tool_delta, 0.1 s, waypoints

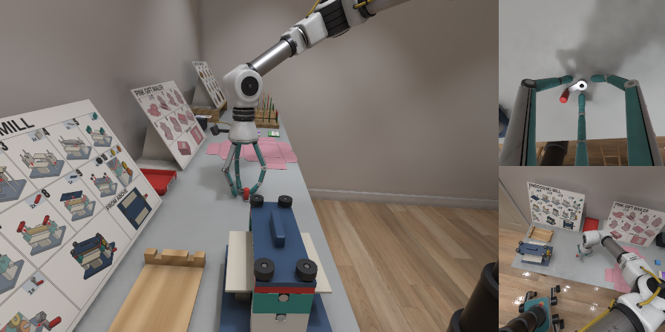R -4 349 662, 2 100 -7, 67 3 74, 42, tips 0 -28 200, 24 14 199, -24 13 199. Base. Camera 364, 2 38 92, 100 -5 0

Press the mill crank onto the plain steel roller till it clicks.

R500500500500500500491t500505500i496498500m504498500 B500501500
